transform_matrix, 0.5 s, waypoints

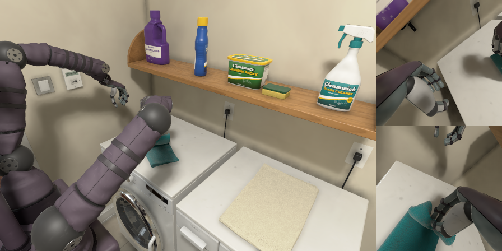R 646 126 104, 0 0 -100, 41 91 0, 0, tips 16 29 140, 22 45 141, 5 45 142, -13 43 136, -28 45 121. L 609 385 220, 0 0 -100, -100 0 0, 30, tips 15 -19 140, 21 -64 140, 4 -64 140, -12 -65 136, -27 -68 121. Camera 14 -646 721, 66 57 -49, 66 -75 1
right matrix: -0.911 0.412 0.004 0.646 0.412 0.911 0.001 0.126 -0.003 0.003 -1.000 0.104; gripper: 0.000; thumb: 0.016 0.029 0.140; index: 0.022 0.045 0.141; middle: 0.005 0.045 0.142; ring: -0.013 0.043 0.136; little: -0.028 0.045 0.121
left matrix: -0.001 -1.000 -0.002 0.609 -1.000 0.001 -0.002 0.385 0.002 0.002 -1.000 0.220; gripper: 0.030; thumb: 0.015 -0.019 0.140; index: 0.021 -0.064 0.140; middle: 0.004 -0.064 0.140; ring: -0.012 -0.065 0.136; little: -0.027 -0.068 0.121

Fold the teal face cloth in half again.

right matrix: -0.912 0.411 -0.003 0.612 0.411 0.912 -0.002 0.054 0.002 -0.003 -1.000 0.047; thumb: 0.019 0.069 0.123; index: 0.017 0.023 0.130; middle: 0.005 0.032 0.135; little: -0.028 0.044 0.121
left index: 0.021 -0.065 0.141; middle: 0.004 -0.065 0.140
